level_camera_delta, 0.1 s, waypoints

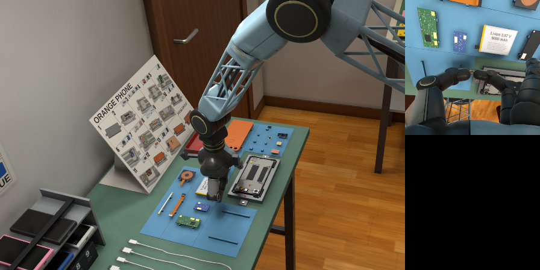R -64 984 1059, 0 100 4, 30 -4 95, 5, tips 0 -16 158, 30 116 164, 0 12 160, -30 116 164. Camera 1034, -7 59 81, 99 12 0

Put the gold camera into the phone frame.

R573512524500509499495t500502498m500498499r500500500
